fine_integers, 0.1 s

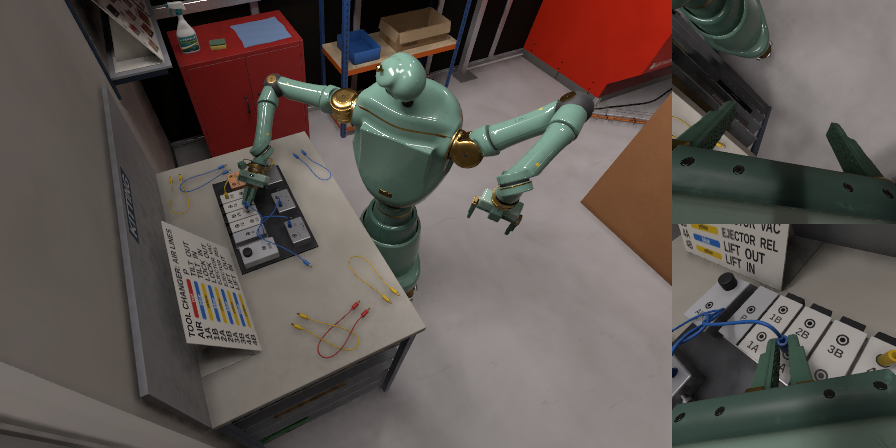R 502 -428 939, 78 12 -62, 16 -99 0, 12. L 283 392 1118, -14 -3 -99, 1 100 -3, 110. Base. Camera 1112 326 2020, -52 -30 -80, -51 86 0
50239,-42843,93949,-27580,-2199,-13372,1211,28347,39201,111821,-186,-30030,436,11000,0,0,0

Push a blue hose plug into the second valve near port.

50145,-42807,93084,-27581,-2173,-13353,47,28357,39198,111815,-186,-30027,437,11000,6,8,4
